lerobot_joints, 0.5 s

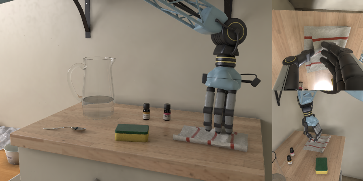R joints 53 69 -48 71 43 67 126, 204 -779 34, -11 12 -99, -65 74 17, 22, tips 0 -23 176, 30 19 178, 0 22 179, -30 19 178. Torso joints 485. Camera -496 -174 327, 89 -41 -21, -42 -91 1
{"j1.pos": 53.1, "j2.pos": 68.8, "j3.pos": -48.4, "j4.pos": 70.9, "j5.pos": 43.1, "j6.pos": 67.4, "j7.pos": 126.1, "grip.pos": 14, "thumb_x.pos": 0.0, "thumb_y.pos": -23.2, "thumb_z.pos": 176.0, "index_x.pos": 30.3, "index_y.pos": 18.6, "index_z.pos": 177.8, "middle_x.pos": 0.0, "middle_y.pos": 21.7, "middle_z.pos": 179.3, "ring_x.pos": -30.3, "ring_y.pos": 18.6, "ring_z.pos": 177.8, "t1.pos": 484.6}

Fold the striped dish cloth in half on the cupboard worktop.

{"j1.pos": 54.1, "j2.pos": 66.8, "j3.pos": -45.7, "j4.pos": 72.4, "j5.pos": 48.0, "j6.pos": 61.2, "j7.pos": 123.3, "grip.pos": 26, "thumb_x.pos": 0.0, "thumb_y.pos": -33.0, "thumb_z.pos": 176.4, "index_x.pos": 30.3, "index_y.pos": 30.0, "index_z.pos": 178.3, "middle_x.pos": 0.0, "middle_y.pos": 30.4, "middle_z.pos": 178.6, "ring_x.pos": -30.3, "ring_y.pos": 30.0, "ring_z.pos": 178.3, "t1.pos": 484.5}
